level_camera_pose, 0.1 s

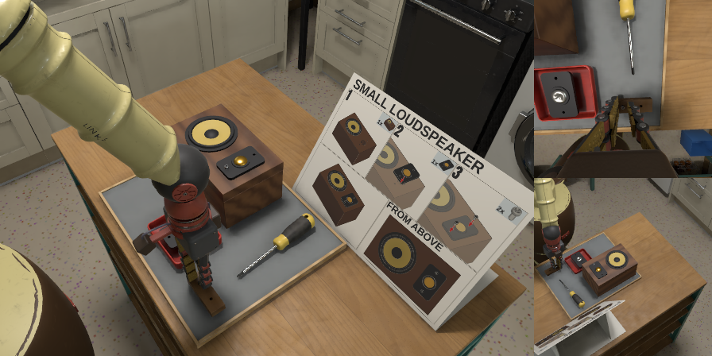R -123 747 438, 0 100 0, 60 0 -80, 18. Camera 803, 0 74 67, 100 0 0
R469687359500600500560500420018

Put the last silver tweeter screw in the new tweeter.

R469689360
